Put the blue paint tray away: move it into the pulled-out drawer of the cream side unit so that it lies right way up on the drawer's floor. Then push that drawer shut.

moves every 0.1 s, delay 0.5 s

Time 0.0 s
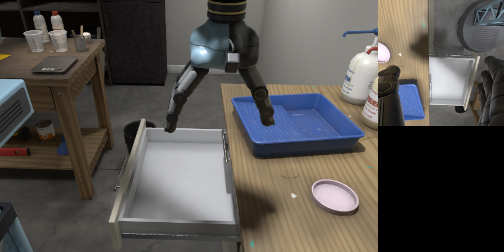C532 R513572373500600500400500503152t500408676i530590678m500590678r470590678e431433417

hold
R500500500t500503500i500497500m500497500r500497500
R502500501500499500500t500507500i500493500m500493500r500493500
R504500502500497500500t500510500i500490500m500490500r500490500
R507500504500496500500t500510499i500490499m500490499r500490499
R510500506500495500500t500509499i500490499m500490499r500490499
R513500507501494499500t500508500i500490500m500490500r500490500
R516501509501492499500t500507500i500489500m500489500r500489500
R518501510501491499500t500507500i500489500m500489500r500489500
R522501512501490499500t500507500i500488500m500488500r500488500
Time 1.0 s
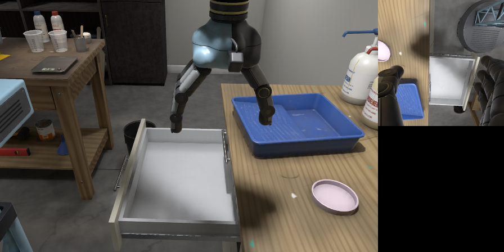C532 R514572374500600500400500500142t500416677i530581679m500581679r470581679e432433417

R524501514501488499500t500507499i500489500m500489500r500489500
R527502515501487499500t500508499i500489500m500489500r500489500
R529502516501487499500t500509499i500489500m500489500r500489500
R531503517501487499500t500509500i500488500m500488500r500488500
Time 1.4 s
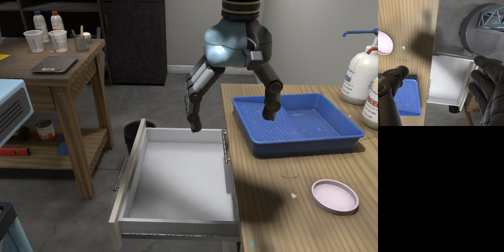C532 R521572378501600501401501488117t500426676i530566678m500566678r470566678e435435417

R533504518501485499500t500510500i500488500m500488500r500488500
R534505519502485498500t500511500i500488500m500488500r500488500
R536505520502484498500t500511500i500488500m500488500r500488500
R537506521502484498500t500510500i500490500m500490500r500490500
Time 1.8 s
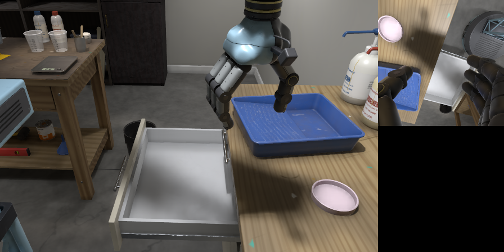C532 R532573384501600502404501470095t500435676i530553678m500553678r470553678e442439418

R538507521502484498500t500511500i500495500m500495500r500495500
R538508521502483498500t500511500i500497500m500497500r500497500
R537508522502483498500t500512500i500498500m500498500r500498500
R537509522501483498500t500501500i500499500m500499500r500499500
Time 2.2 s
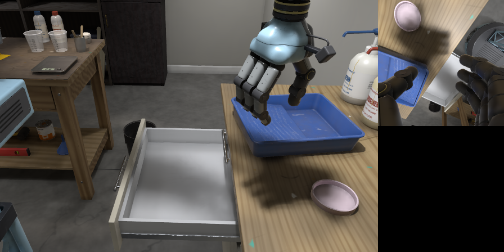C532 R547575392501600504414503450070t500446676i530539678m500539678r470539678e451446418

R536511521501483498500t500505499i500496499m500496499r500496499
R535512520502483498500t500502500i500499500m500499500r500499500
R532512518502483498500t500505500
R530512517502483498500t500504500
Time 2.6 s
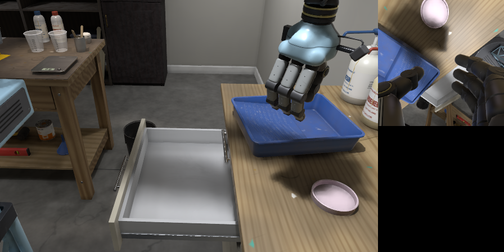C532 R563578401502600506429505430052t500458676i530533678m500533678r470533678e462455418

R527513517502484498500i500499500m500499500r500499500
R525514515502485498500t500509498i500495499m500495499r500495499
R522514514502485498500t500500501i500501500m500501500r500501500
R519514512502485499500t500500501
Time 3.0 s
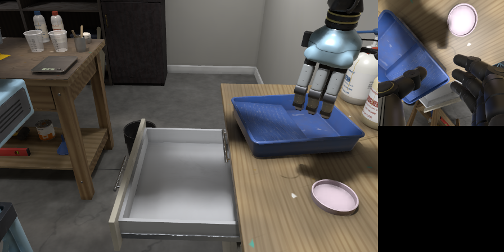C532 R576583409501600507446507416047t500461675i530531678m500531678r470531678e470463417

R517514511502486499500t500498501
R514514508501487498500
R511514507501488498500
R508513506501488499500
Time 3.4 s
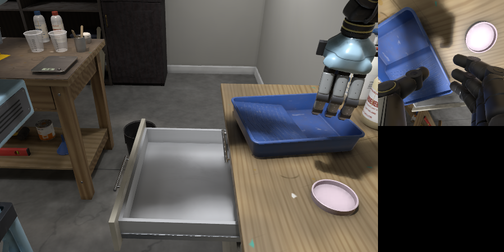C532 R588588416501600509467509406040t500467675i530530678m500530678r470530678e479473415

R506513505501489499500
R504512504501491499500
R502510503501492499500
R502508502501493499500
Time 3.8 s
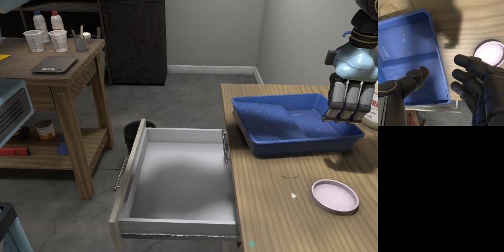C532 R595595421500599511490511401044t500465676i530532678m500532678r470532678e487484412

R501507501501495499500
R500506501501496500500
R500504501500497500500
R500502500
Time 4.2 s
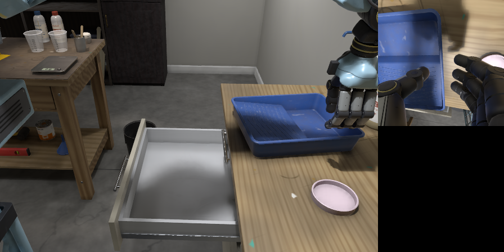C532 R597600422499599512503512401044t500465676i530532678m500532678r470532678e490489411

hold
hold
hold
hold
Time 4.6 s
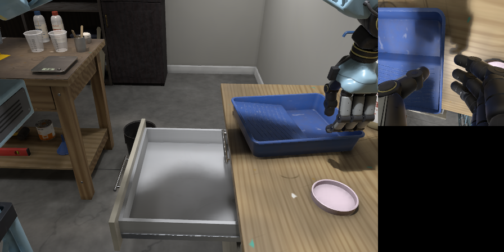C532 R597603423499599513511513401044t500465676i530532678m500532678r470532678e491491410

R499501500501500500500t500504500i500497500m500497500r500497500
R498502499503500500500t500505500i500496500m500496500r500495500
R498504498504500500500i500495500m500495500
R498506498506500501500t500503499i500499500m500499500r500499500
R497508498508500501500t500508498i500496499m500496499r500497499
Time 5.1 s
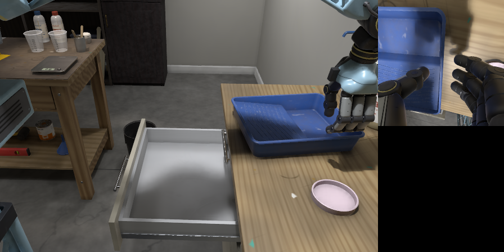C532 R598603423499599513511513401044t500465676i530532678m500532678r470532678e491491410

R496510497509500501500t500501500i500500501m500500501r500500501
R495511497510500501500t500504499i500498500m500498500r500498500
R495512498511500501500t500497501i500500501m500500501r500500501
R495514498511500501500
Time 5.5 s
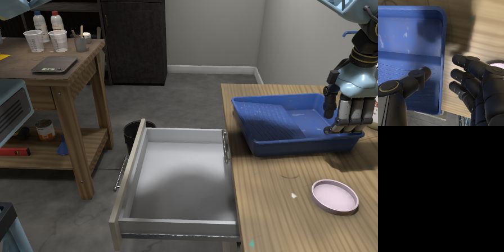C532 R597604423498599517511517402036t500469676i530528678m500528678r470528678e491490408

R496514498511500501500
R496515499510500501500
R497515499510500502500
R497515500509500502500
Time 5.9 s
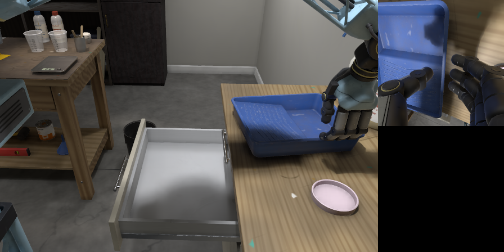C532 R595609422497595530511530405031t500473675i530527678m500527678r470527678e494490402

R498514500508500501500
R497514501506500500500
R498512502505501500500
R498510502
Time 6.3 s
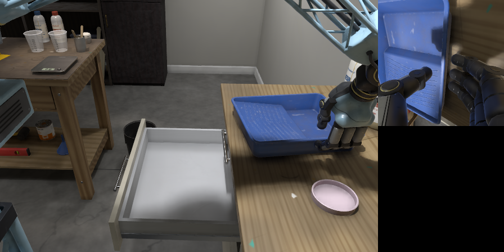C532 R593615422495590543511544411033t500471676i530527678m500527678r470527678e497492393

R499510501501500500500
R499508503
R499507502
R499504502
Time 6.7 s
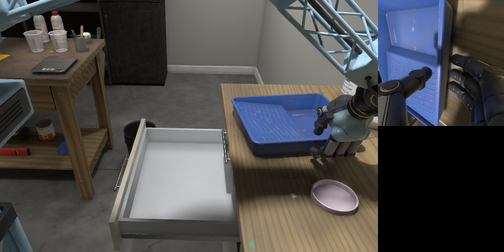C532 R592621423494585552510553416033t500471676i530527678m500527678r470527678e500497387

R499502501
R500501501
hold
hold
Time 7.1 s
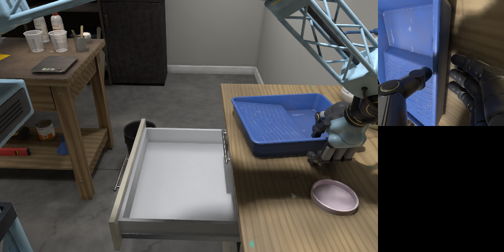C532 R592625423494584554510554417033t500471676i530527678m500527678r470527678e501501386

hold
Rt500503500i500496500m500496500r500496500
Rt500505500i500494500m500494500r500494500
Ri500494500m500494500r500494500
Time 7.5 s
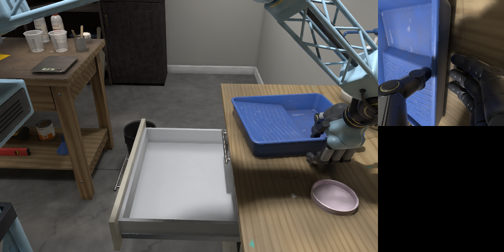C532 R592626424494584554510554417033t500471676i530527678m500527678r470527678e502501386

Rt500505500i500494499m500494499r500494499
Rt500505500i500494499m500494499r500494499
Rt500505500i500494500m500494500r500494500
Rt500505500
Rt500505500i500496500m500496500r500496500
Rt500505500i500495500m500495500r500495500
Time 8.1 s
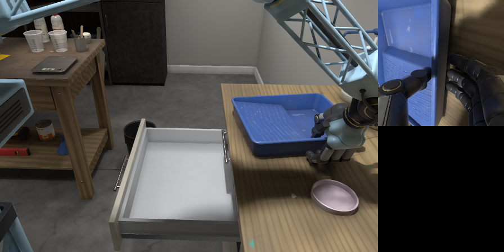C532 R592626424494584554510554417023t500475676i530521678m500521678r470521678e502501386

Rt500505500i500495500m500495500r500495500
Rt500499500i500495500m500495500r500495500
Ri500495500m500495500r500495500
Rt500504498i500498499m500498499r500498499
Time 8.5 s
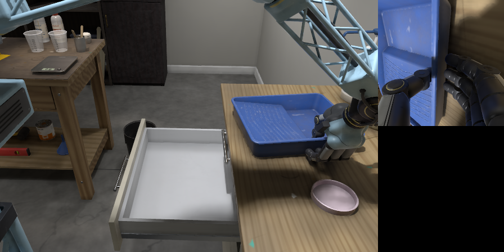C532 R592626424494584554510554417011t500481676i530515678m500515678r470515678e502501386

Rt500514495i500496498m500496498r500496498
Rt500522491i500493496m500493496r500493496
Rt500521491i500491496m500491496r500491496
Ri500489495m500489495r500489495
hold
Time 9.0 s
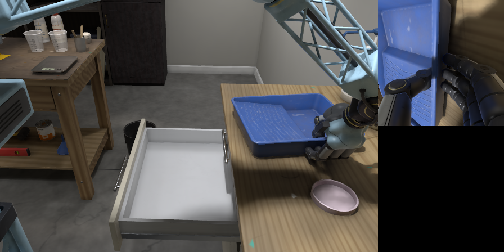C532 R592626424494584554510554416006t500482676i530510679m500510679r470511679e502501386

hold
R499497500
R499494500
R499489500
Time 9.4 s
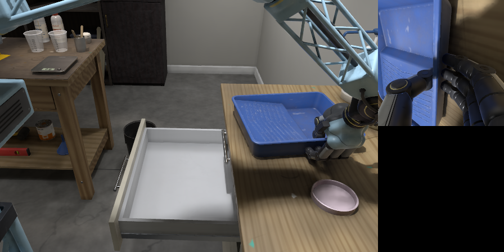C532 R592626424494584554510554416001t500486675i530510678m500510678r470511678e502501386

R499486500
R499483500
R498482500501500501500
R497481500
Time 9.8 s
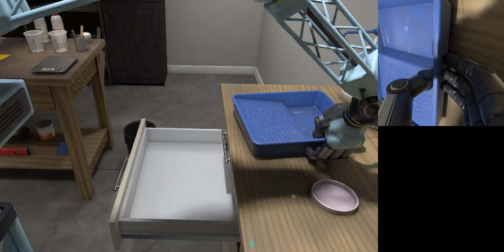C532 R592626424494584553510554416001t500486675i530510678m500510678r470510678e501501386

R496482499
R495483499
R495484499
R495487500
